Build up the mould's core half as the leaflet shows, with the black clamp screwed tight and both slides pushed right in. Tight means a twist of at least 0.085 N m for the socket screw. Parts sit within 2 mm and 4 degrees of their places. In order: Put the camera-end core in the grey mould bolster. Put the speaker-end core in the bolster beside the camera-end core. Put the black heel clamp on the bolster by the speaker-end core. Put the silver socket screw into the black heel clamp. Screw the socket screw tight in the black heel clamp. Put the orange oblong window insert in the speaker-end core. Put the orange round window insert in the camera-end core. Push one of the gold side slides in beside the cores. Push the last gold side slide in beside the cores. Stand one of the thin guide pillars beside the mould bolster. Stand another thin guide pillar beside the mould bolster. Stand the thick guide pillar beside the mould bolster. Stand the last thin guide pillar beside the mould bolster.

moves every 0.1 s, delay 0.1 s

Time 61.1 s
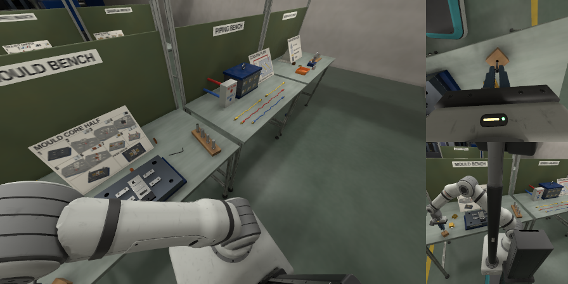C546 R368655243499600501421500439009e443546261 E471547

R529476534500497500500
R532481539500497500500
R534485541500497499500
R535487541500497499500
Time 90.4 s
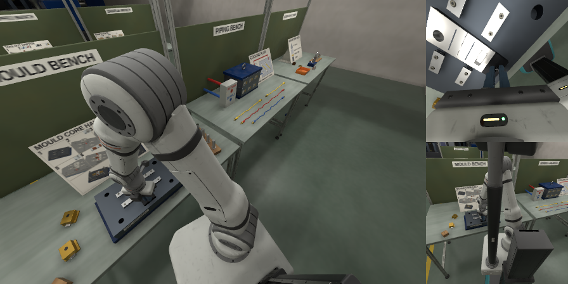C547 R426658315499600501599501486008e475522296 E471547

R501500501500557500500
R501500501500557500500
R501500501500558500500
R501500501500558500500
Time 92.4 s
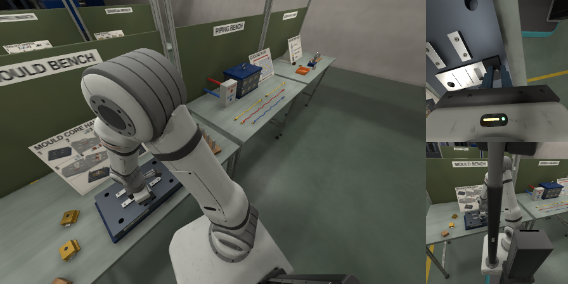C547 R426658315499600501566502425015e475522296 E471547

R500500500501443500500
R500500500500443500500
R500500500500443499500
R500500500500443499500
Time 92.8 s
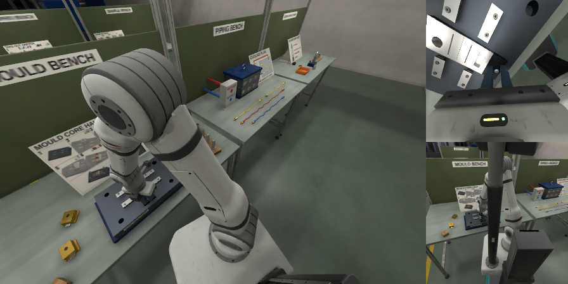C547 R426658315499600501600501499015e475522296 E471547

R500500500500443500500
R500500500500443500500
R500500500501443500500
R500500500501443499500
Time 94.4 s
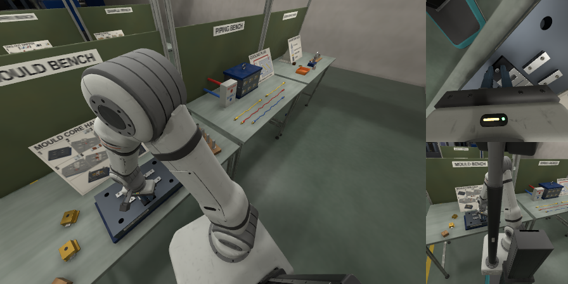C547 R426658315499600501402499482015e475522296 E471547

R500500500500443499500
R500500501500447499500
R500500500500466500500
hold
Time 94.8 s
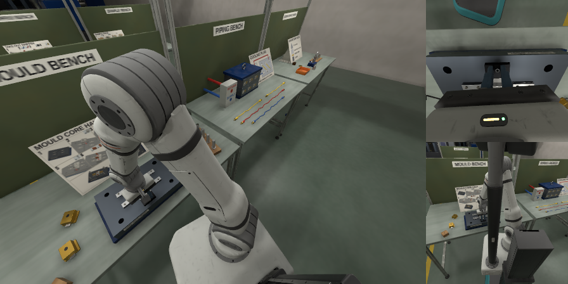C547 R426658315499600501442500418015e475522296 E471547

R500500500500498500500
hold
R500500500500500500484
hold
hold
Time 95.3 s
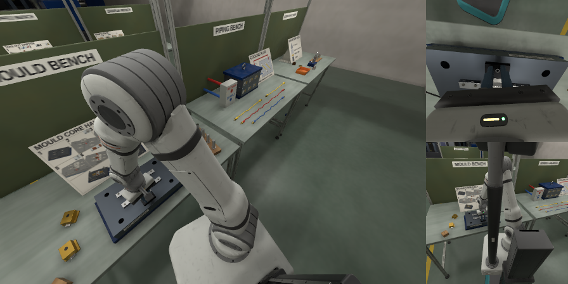C547 R426658315499600501446500416014e475522296 E471547

hold
R501500501500504500500
R501500501500523500500
R501500501500544500500
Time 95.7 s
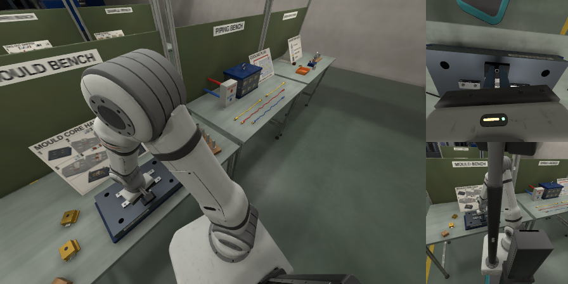C547 R426658315499600501445500417009e475522296 E471547

R501500501500555500500
R501500501500558500500
R501500501500558500500
R501500501500558500500
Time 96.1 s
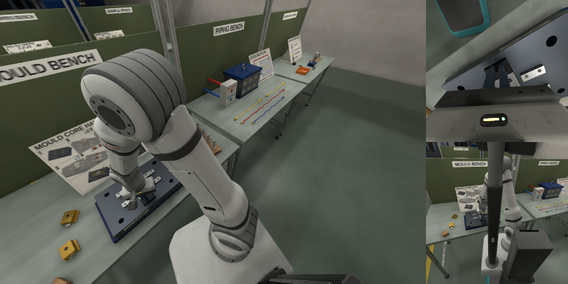C547 R426658315499600501404499474009e475522296 E471547

R501500501500558500500
R501500501500558501500
R501500501500558501500
R500500500500558500500
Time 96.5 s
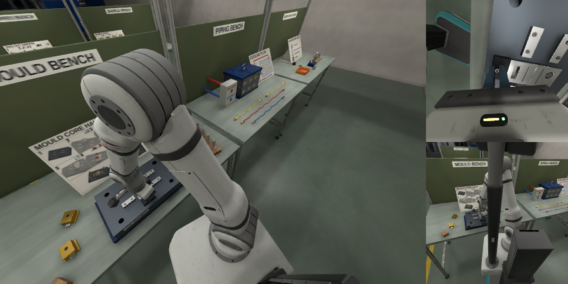C547 R426658315499600501416498554009e475522296 E471547

R500500500499558500500
R500500500499557500500
R500500501500557500500
R500500501500557500500
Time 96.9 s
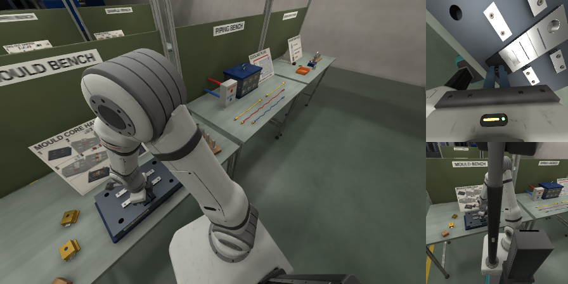C547 R426658315499600501484499599008e475522296 E471547

R500500501500557501500
R500501501500557501500
R500501501500557501500
R500501501500557500500
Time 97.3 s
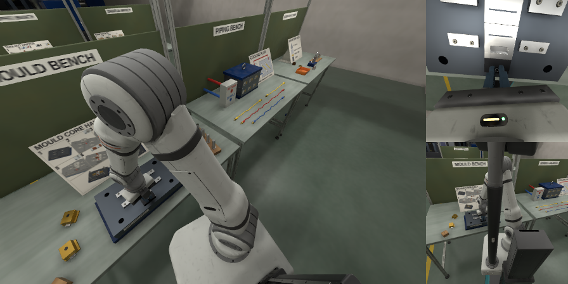C546 R426658315499600501562500578008e475522296 E471547

R500501501500557500500
R500501501500557501500
R500501502500557501500
R501501502500557501500
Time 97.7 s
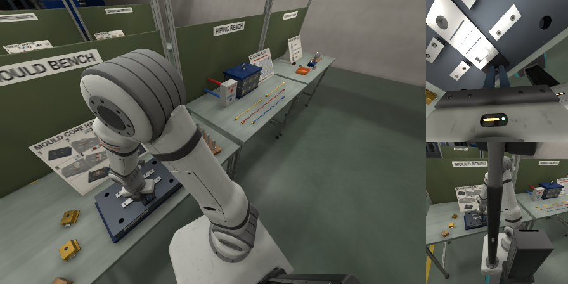C547 R426658315499600501600501506008e475522296 E471547

R501501502500557500500
R501501501500557500500
R501501501500557500500
R501501501500557500500
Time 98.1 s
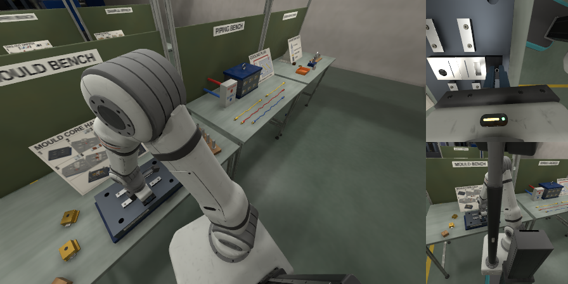C547 R426658315499600501572501430008e475522296 E471547

R501501501500557501500
R501501501500554501500
R501501501500534500500
R501501501500513499500
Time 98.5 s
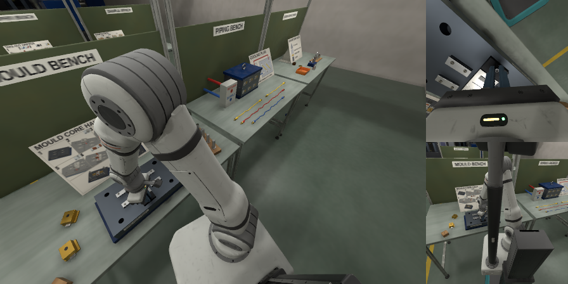C547 R426658315498600501498501400008e475522296 E471547

hold
hold
R501501501500500500510
R501501501500500500508
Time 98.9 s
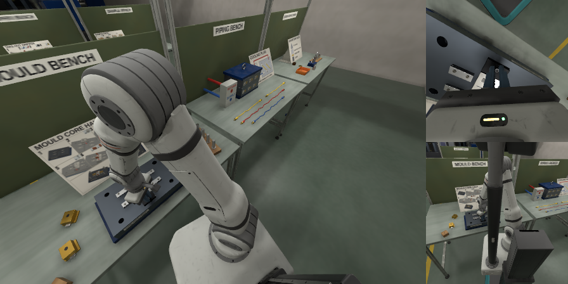C547 R426658315499600501486501401008e475522296 E471547

hold
hold
R500501499501495500500
R500501500501477500500
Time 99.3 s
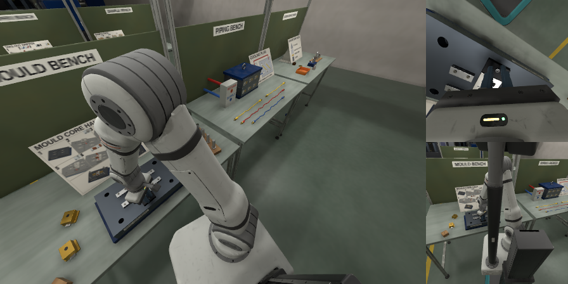C547 R426658315499600501486501401016e475522296 E471547

R500501500500458500500
R501501500500448499500
R501501500500446499500
R500501500501446500500
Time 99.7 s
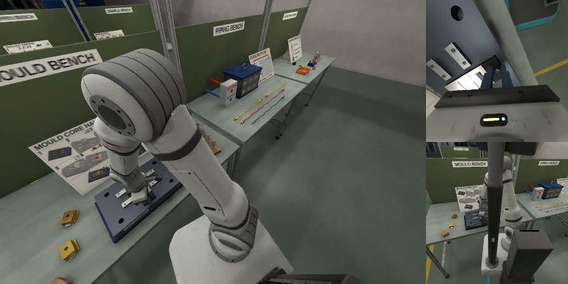C547 R426658315499600501545501411016e475522296 E471547

R500501500501446500500
R500501500500446500500
R500501500500447499500
R500501501501447500500
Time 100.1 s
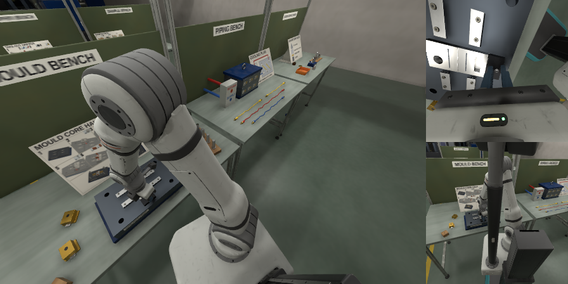C547 R426658315499600501595501469016e475522296 E471547

R500501501501446500500
R500501501500446500500
R500501501500446499500
R499501501501446500500
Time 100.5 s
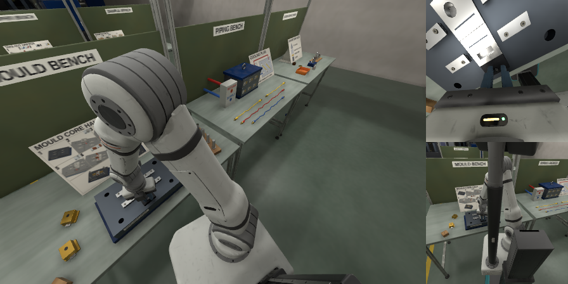C547 R426658315499600501589501545016e475522296 E471547

R500501500501446500500
R500501500501446500500
R500501500500447500500
R500501500500447499500
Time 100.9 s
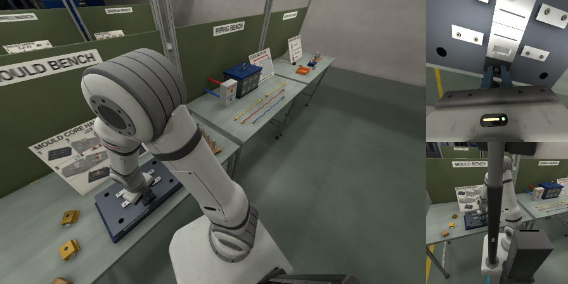C547 R426658315499600501531499595016e475522296 E471547

R500501500501446499500
R499501500501446500500
R500501500500446500500
R501501500500446500500
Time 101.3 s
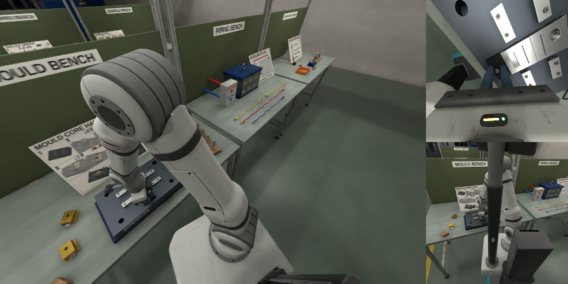C547 R426658315499600501455499589016e475522296 E471547

R501501501501450500500
R500501501501468500500
hold
R500501501
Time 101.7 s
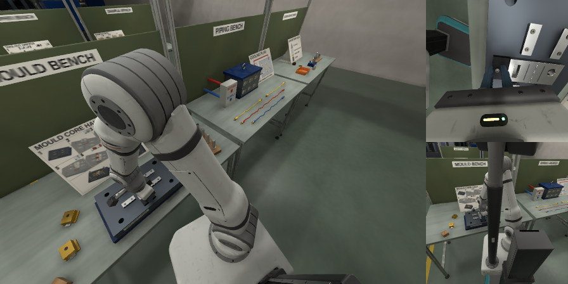C546 R426658315499600501413499550017e475522296 E471547

hold
R500501501500500500483
hold
hold
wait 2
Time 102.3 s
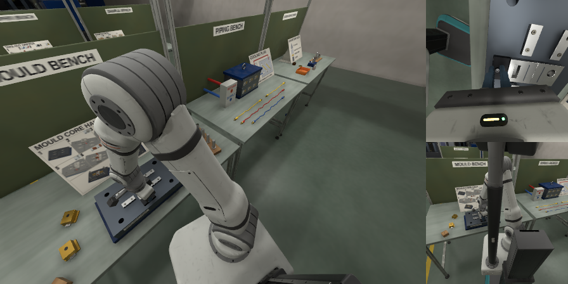C547 R426658315499600501413499549009e475522296 E471547

hold
R500501500501504500500
R500501500500523500500
R500501500500544501500
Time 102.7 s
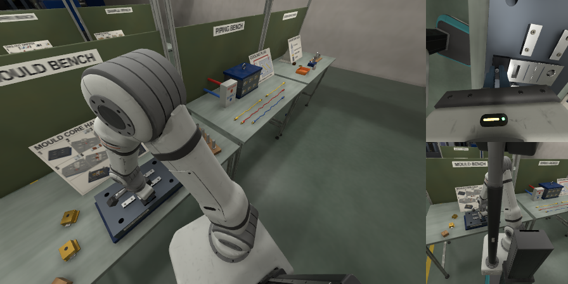C547 R426658315499600501414499551008e475522296 E471547

R500501500500555501500
R500501500500557500500
R500501500499557500500
R500501501500557501500
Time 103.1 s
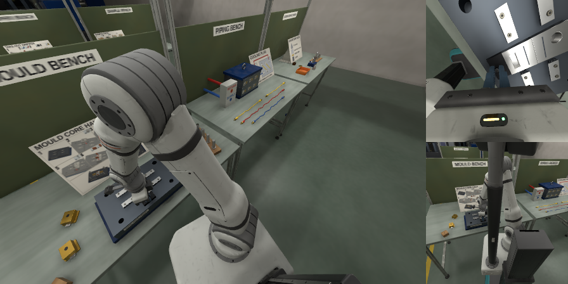C547 R426658315499600501468498595008e475522296 E471547

R500501501500557501500
R500501501500557500500
R500501501499557500500
R500501501500557501500
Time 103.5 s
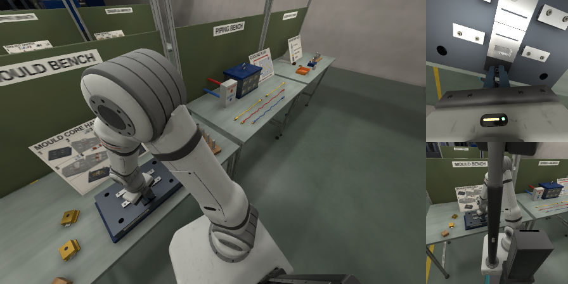C546 R426658315499600501547499588008e475522296 E471547

R500501501500557501500
R500501501500557500500
R500501501500557500500
R500501501500557501500
